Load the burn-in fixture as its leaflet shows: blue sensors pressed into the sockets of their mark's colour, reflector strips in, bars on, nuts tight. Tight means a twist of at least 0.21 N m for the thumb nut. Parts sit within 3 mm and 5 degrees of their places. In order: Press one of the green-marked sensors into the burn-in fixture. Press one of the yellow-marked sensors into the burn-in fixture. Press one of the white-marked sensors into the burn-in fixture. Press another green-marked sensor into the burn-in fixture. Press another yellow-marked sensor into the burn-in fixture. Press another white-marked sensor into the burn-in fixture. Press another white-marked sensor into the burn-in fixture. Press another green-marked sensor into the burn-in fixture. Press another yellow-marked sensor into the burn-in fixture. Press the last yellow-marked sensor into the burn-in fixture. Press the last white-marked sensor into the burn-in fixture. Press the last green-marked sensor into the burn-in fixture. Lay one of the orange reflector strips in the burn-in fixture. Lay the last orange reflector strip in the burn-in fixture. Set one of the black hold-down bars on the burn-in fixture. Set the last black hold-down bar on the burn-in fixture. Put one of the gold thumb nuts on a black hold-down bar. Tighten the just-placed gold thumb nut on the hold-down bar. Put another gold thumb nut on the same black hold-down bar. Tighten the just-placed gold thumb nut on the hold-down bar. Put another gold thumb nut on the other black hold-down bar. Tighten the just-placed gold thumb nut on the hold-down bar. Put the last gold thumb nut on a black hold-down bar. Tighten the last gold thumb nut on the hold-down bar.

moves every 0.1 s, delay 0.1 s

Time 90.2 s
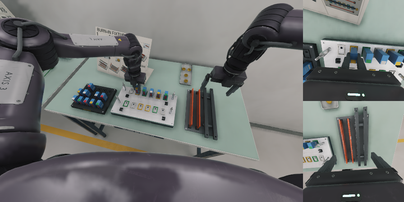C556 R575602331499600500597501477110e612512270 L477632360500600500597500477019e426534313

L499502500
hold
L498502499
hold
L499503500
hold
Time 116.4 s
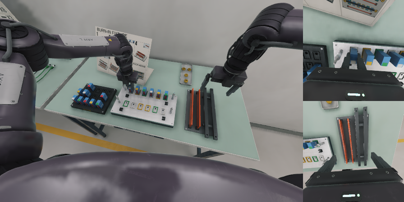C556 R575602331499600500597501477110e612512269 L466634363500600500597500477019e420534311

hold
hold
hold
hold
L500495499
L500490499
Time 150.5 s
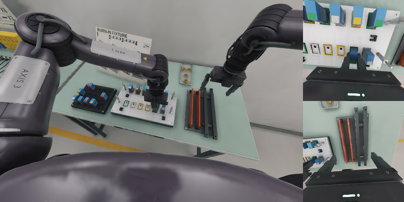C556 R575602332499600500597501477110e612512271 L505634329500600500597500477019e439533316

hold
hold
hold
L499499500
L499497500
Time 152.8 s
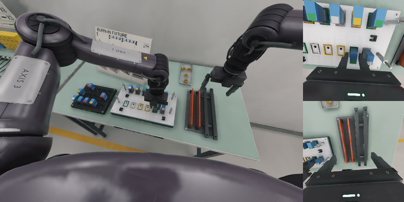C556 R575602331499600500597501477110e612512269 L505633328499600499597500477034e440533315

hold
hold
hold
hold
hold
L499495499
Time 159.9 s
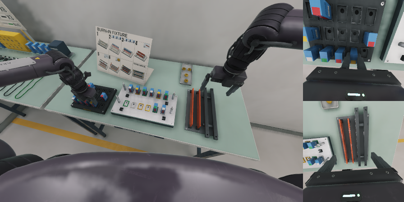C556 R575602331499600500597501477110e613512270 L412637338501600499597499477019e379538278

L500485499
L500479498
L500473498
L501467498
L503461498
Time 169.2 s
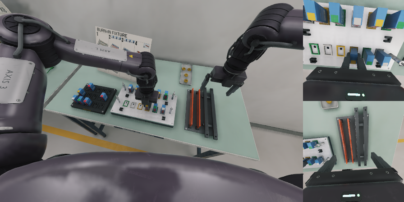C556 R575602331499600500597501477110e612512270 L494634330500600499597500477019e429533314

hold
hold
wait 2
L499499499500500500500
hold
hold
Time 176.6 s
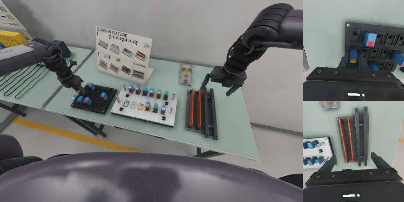C556 R575602331499600500597501477110e613512269 L386637358500600500598500478031e386540288

L501502499
hold
L501500498
L501499498500500500469
hold
hold
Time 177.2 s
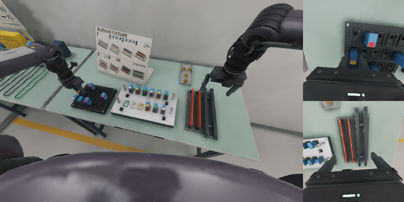C556 R575602331499600500597501477110e613512269 L386638358500600500598500478031e386540288

hold
hold
hold
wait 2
L500495499
L500490499
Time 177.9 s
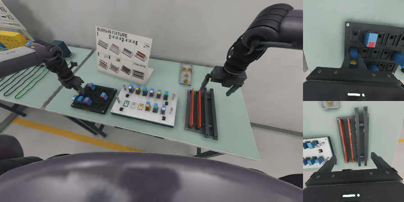C556 R575602331499600500597501477110e613512269 L386637358500600500598500478019e386540288

L501484499
L501478498
L501472498
L502466498
L504459498
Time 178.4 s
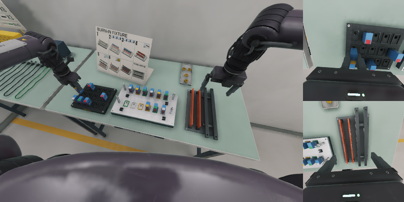C556 R575602331499600500597501477110e613512269 L386628358500600500598500478019e385537286

L509456497
L522464493e503485499
L536477489e503487499
L544488487e504488500
L546496487e505489503
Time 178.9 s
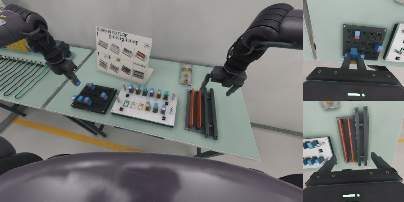C556 R575601331499600500597501477110e613512269 L395609356500600500598500478019e384529283

L547498487e506493506
L546499487e508495508
L546500487e511490510
L548499486e513489512
L548499486e514493514
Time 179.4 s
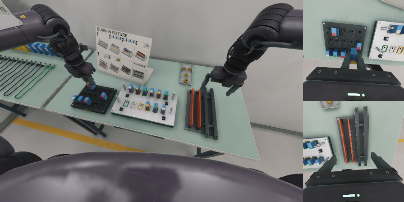C556 R575602331499600500597501477110e613512269 L421608349500600500598500478019e387525285

L547500486e516496515
L547500487e518496517
L546500487e521494518
L547499486500501500500e526487517
L547499485e528487517
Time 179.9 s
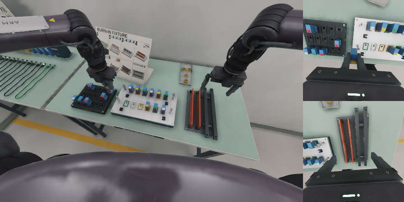C556 R575602331499600500597501477110e613512269 L447608343500600500598500478019e395521292

L547498486e528492518
L547500487e530497519
L546506488e532501519
L542512489e532505519
L531521491e525511517
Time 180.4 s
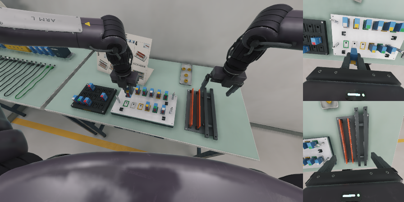C556 R575602331499600500597501477110e612512270 L473609336499600500597501477019e411517302

L519530493e517520515
L508531496500500499500
L502526498
L499520499
L498516498
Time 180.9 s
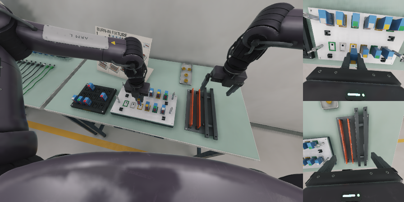C556 R575602331499600500597501477110e612512269 L483623333500600500597500477019e419525309

L498510498
L498505499
L498502500
hold
hold
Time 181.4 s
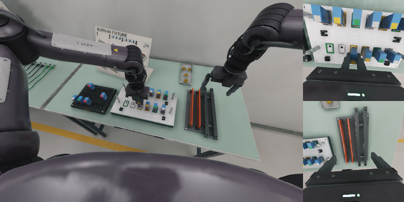C556 R575602331499600500597501477110e612512269 L483629333500600500597500477019e420528310

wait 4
L498500499
hold
hold
hold
L499500499
L499501499
L499501499
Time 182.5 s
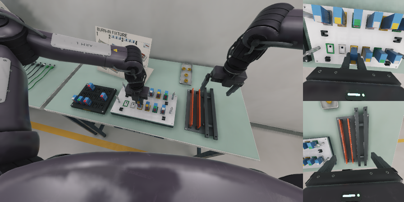C556 R575602331499600500597501477110e612512269 L483629333500600500597500477019e419528310

L499502500
hold
L499501499
hold
hold
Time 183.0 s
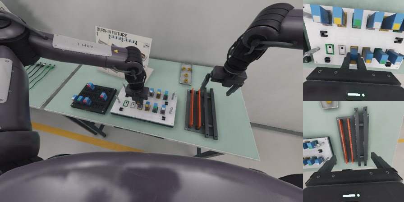C556 R575602331499600500597501477110e612512269 L482630333500600500597500477019e420529310

hold
L499500499
L499501499
L499503499
L499503499
L499503499
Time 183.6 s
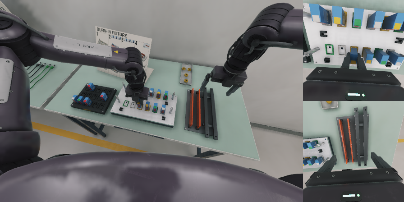C556 R575602331499600500597501477110e612512269 L482631333500600500597500477019e420529310

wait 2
L499503498
hold
L498503499
L498503500
L499503500
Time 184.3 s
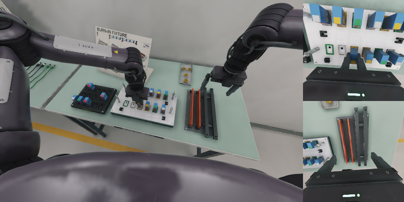C556 R575602332499600500597501477110e612512270 L482631334500600500597500477019e420529311

L500502499
L500503499
hold
L500502498
L500502497
L499503497
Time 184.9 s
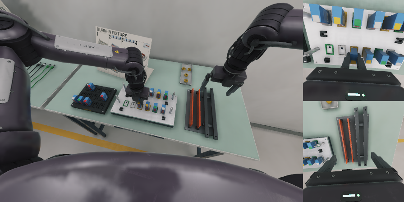C556 R575602332499600500597501477110e612512270 L483631334500600500597500477019e420529311

hold
L498502496
hold
L497503498
L497503499
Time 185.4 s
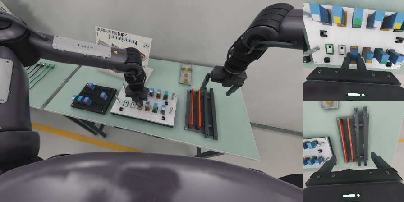C556 R575602331499600500597501477110e612512269 L482631333500600501597500477019e419529310

L497503500
L496503500
L496503501
L497503502
L498503502
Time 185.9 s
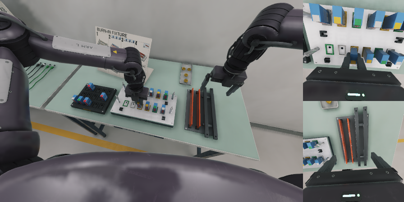C556 R575602332499600500597501477110e612512270 L482631334500600500597499477019e419530310

L500503501
hold
L501503500
L502503499
L503503497
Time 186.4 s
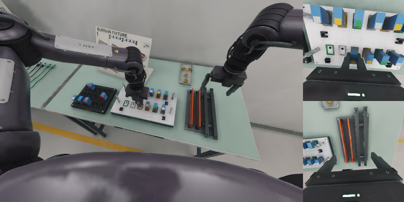C556 R575602332499600500597501477110e612512270 L482631334500600500597500477019e420530311

hold
L502502496
L502502494
L500502494
L498503495
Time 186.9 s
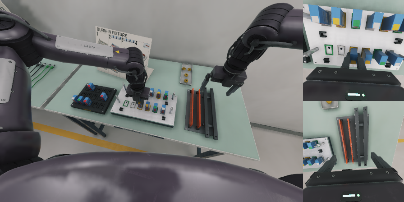C556 R575602331499600500597501477110e612512269 L483631333500600501597500478019e420530311

L497503496
L496503496
L495503496
L494503496
hold
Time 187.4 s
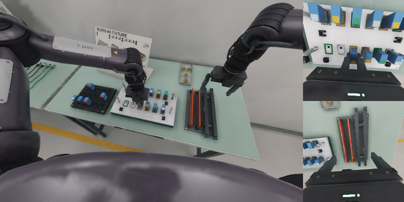C556 R575602331499600500597501477110e612512269 L483631333501600501597499477019e419530310

L496502497
L497502498
L497503498
hold
L498503498
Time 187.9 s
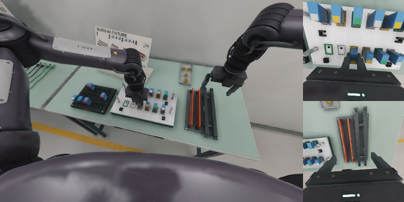C556 R575601331499600500597501477110e612512269 L482632333501600500597499477019e418530310

L498503498500500500500
L498504498
L498504499500500499500
L499505499
L499506499
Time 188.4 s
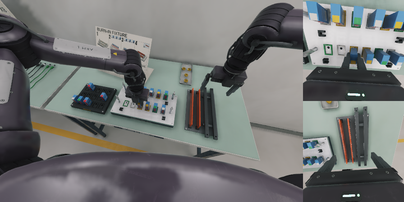C556 R575602331499600500597501477110e612512270 L483632333502600501597498477019e418531310

L499507499500501500500
L499506499
L499506499
L499508499
L499509499
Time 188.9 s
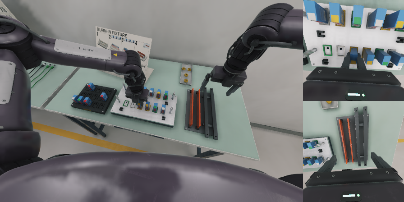C556 R575602332499600500597501477110e612512270 L483633333502600501597498476019e418532311

L499509498
L498510498500499500500
L498510498499499501500
L498510498499500501500
L498510498499500501500
